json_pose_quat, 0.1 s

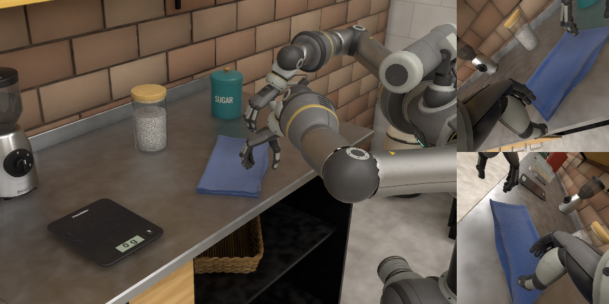R 596 -274 488, -6 -3 -100, 91 40 -7, 46, tips 13 10 104, 18 69 106, 3 69 106, -11 69 102, -23 71 92. L 626 -57 484, -6 3 -100, -88 47 7, 46, tips 13 -10 104, 18 -69 105, 4 -69 105, -11 -69 102, -23 -70 92. Camera 794 1092 1093, -6 -89 -45, -100 7 1
{"right": {"position": [0.596, -0.274, 0.488], "rotation": [0.017, -0.546, -0.837, 0.028], "gripper": 0.046, "thumb": [0.013, 0.010, 0.104], "index": [0.018, 0.069, 0.106], "middle": [0.003, 0.069, 0.106], "ring": [-0.011, 0.069, 0.102], "little": [-0.023, 0.071, 0.092]}, "left": {"position": [0.626, -0.057, 0.484], "rotation": [0.020, 0.513, -0.858, -0.028], "gripper": 0.046, "thumb": [0.013, -0.010, 0.104], "index": [0.018, -0.069, 0.105], "middle": [0.004, -0.069, 0.105], "ring": [-0.011, -0.069, 0.102], "little": [-0.023, -0.070, 0.092]}}

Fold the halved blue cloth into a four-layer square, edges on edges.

{"right": {"position": [0.626, -0.241, 0.486], "rotation": [0.009, -0.475, -0.880, 0.021], "middle": [0.003, 0.069, 0.105]}, "left": {"position": [0.631, -0.057, 0.485], "rotation": [0.020, 0.440, -0.897, -0.024], "gripper": 0.047, "thumb": [0.013, -0.009, 0.104], "ring": [-0.010, -0.069, 0.102], "little": [-0.023, -0.071, 0.092]}}
